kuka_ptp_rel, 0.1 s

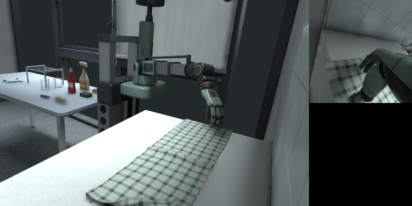R joints 36 97 153 145 -8 -60 13, 699 -479 957, 1 -1 -100, 68 -73 1, 69, tips 15 4 125, 21 89 126, 4 87 125, -12 87 121. Torso joints 559. Camera 869 -1353 1292, -45 84 -30, 87 49 7

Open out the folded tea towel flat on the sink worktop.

PTP_REL {A1 -0.85, A2 0.01, A3 2.2, A4 2.2, A5 -3.01, A6 -1.33, A7 5.15}
GRIP(61.3)
SET_thumb({thumb_x 0.0, thumb_y 1.1, thumb_z 0.1})
SET_index({index_x 0.0, index_y -1.4, index_z 0.0})
SET_middle({middle_x 0.0, middle_y -1.1, middle_z 0.0})
SET_ring({ring_x 0.0, ring_y -1.4, ring_z 0.0})
